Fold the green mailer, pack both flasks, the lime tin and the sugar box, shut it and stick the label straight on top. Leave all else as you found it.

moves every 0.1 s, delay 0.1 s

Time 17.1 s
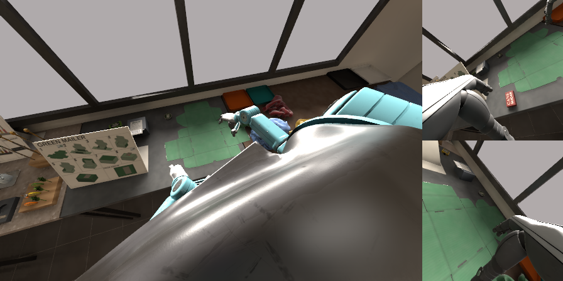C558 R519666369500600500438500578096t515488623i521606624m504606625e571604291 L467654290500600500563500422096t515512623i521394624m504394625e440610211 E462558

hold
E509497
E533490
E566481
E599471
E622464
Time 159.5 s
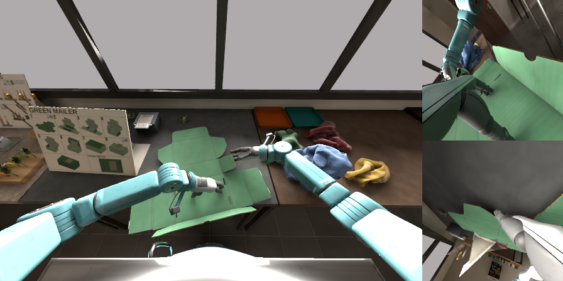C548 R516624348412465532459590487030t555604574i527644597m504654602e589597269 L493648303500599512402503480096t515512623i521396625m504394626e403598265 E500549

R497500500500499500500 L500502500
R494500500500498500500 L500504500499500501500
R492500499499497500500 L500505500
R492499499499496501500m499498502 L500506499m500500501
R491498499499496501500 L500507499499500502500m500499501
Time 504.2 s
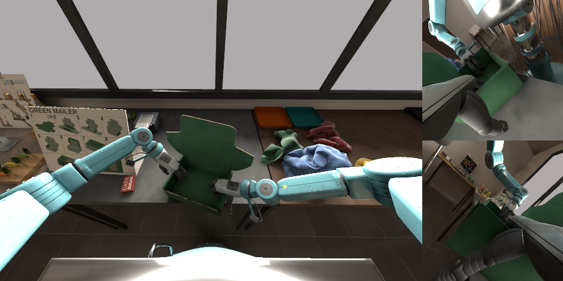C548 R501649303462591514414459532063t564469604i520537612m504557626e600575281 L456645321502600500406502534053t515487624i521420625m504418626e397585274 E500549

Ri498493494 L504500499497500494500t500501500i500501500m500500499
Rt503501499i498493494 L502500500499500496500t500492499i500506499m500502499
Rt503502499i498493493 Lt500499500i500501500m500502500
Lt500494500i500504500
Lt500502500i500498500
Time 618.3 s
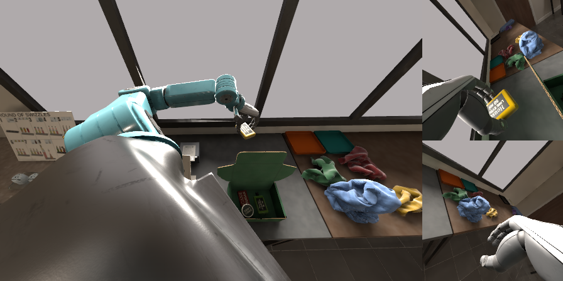C548 R617624230508600505584491554032t515523624i521570625m504570625e568601149 L534606354500600500410500457047t515485624i522423625m504423625e440568345 E557549

L521487467500503500500
L520492466500503500500i498509498m501505499
L518496464500504500500
L518499463499505500500
L518500462499506500500
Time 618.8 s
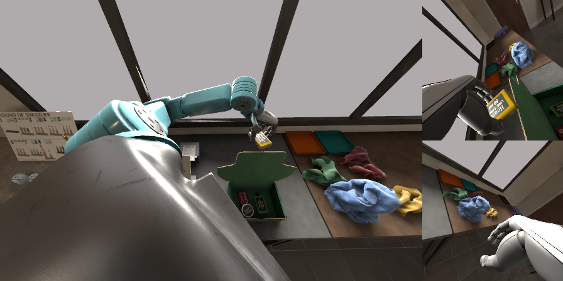C548 R617624230508600505584491554032t515523624i521570625m504570625e568601149 L544601336500600500407500462047t515485624i520423625m504423625e455578344 E557549

L518501462500506500500
L518502463500505499500
L519501463500505499500
L520501464500505500500
L516508470500505500500
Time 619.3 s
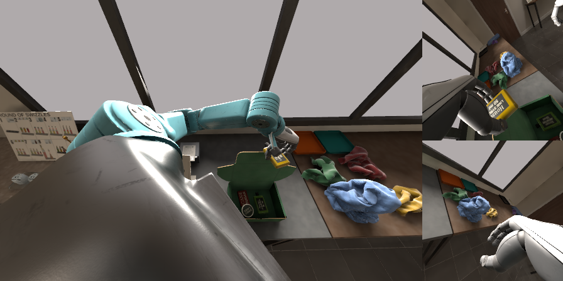C548 R617624230508600505584491554032t515523624i521570625m504570625e568601149 L554601316500600500404500472047t515485624i520423625m504423625e473585340 E557549

L510518477500506500500
L504528483499506500500
L500535488499506500500t500486498i500508499
R500500500 L498539489500506500500
L497540489500506499500
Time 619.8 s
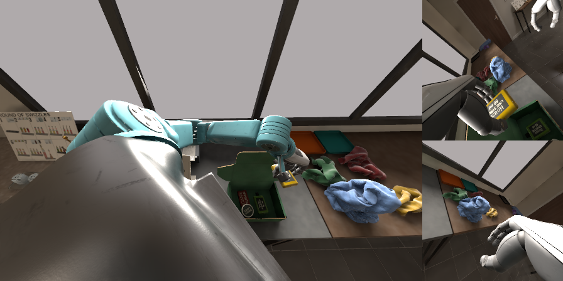C548 R617624230508600505584491554032t515523624i521570625m504570625e568601149 L559612305500600499402500482047t515485624i520423625m504423625e477592334 E557549

L498540493500504499500
L498540498
L498540501
L499540502
L501541503
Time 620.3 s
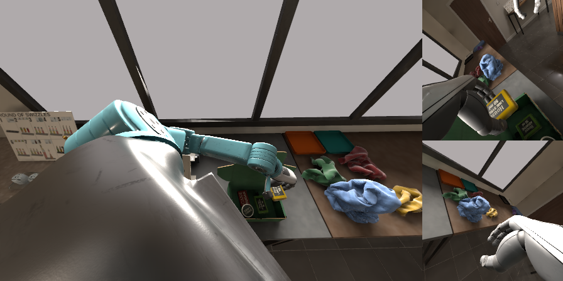C548 R617624230508600505584491554032t515523624i521570625m504570625e568601149 L558634302500600500401500488047t515485624i520423625m505423625e468597329 E557549

L502541503
L501541502
L501538502e499506493
L500524501
L500508501500500500500
